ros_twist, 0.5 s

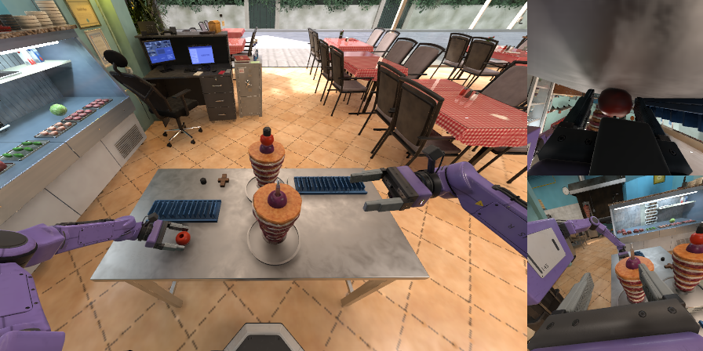R 415 -244 386, -1 99 -17, 100 1 0, 80. L 465 335 24, 8 -83 -55, 100 10 0, 73. Base. Head 0 45. Camera 132 0 721, 71 0 -70, 0 -100 0

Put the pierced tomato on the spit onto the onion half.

right_twist: {linear: {x: 0.000, y: 0.000, z: 0.000}, angular: {x: 0.00, y: 0.00, z: 0.00}}
right_gripper: {position: 0.080}
left_twist: {linear: {x: 0.000, y: -0.001, z: 0.000}, angular: {x: 0.00, y: 0.00, z: 0.00}}
left_gripper: {position: 0.067}
cmd_vel: {linear: {x: 0.000, y: 0.000}, angular: {z: 0.000}}
head: {pan: 0.00, tilt: 0.00}
